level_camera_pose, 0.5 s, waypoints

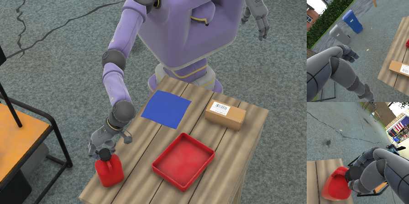R -245 1141 767, 1 100 -1, -98 1 -21, 32, tips 16 14 105, 26 62 106, 7 62 106. L 300 921 1133, 0 100 0, -53 0 85, 83, tips 17 11 104, 26 -92 107, 7 -92 107. Camera 2112, -5 75 66, 100 6 0
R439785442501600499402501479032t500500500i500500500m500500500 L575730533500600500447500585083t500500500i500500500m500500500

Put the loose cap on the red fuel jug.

R439787442500600500400500509018t504529492i500482494m500491498
